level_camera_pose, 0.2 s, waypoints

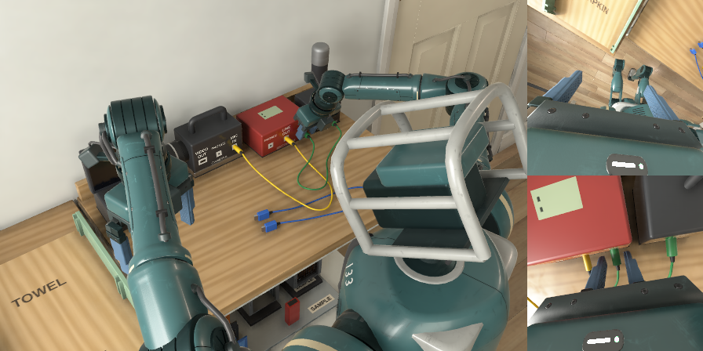R 100 949 1245, -25 90 35, 80 -1 59, 31. L -160 628 571, 0 100 0, 60 0 80, 110. Base. Camera 988, -1 66 75, 100 1 0
R525737561475590535580499559031 L460657393500600500560500580110 B500500500

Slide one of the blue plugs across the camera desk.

R526734560
